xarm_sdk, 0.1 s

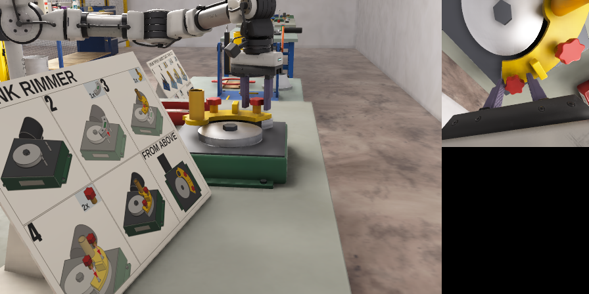R 869 -132 115, 0 0 -100, -92 38 0, 46. Base. Camera 929 -1251 369, -12 94 -31, 99 13 -1
arm.set_servo_cartesian([868.9, -131.9, 115.4, -179.8, 0.2, -112.5])
arm.set_gripper_position(354)
base.move(0.0, 0.0, 0.0)

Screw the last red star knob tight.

arm.set_servo_cartesian([868.8, -131.9, 116.4, -179.3, 0.3, -83.5])
arm.set_gripper_position(45)
base.move(0.1, 0.0, 0.0)
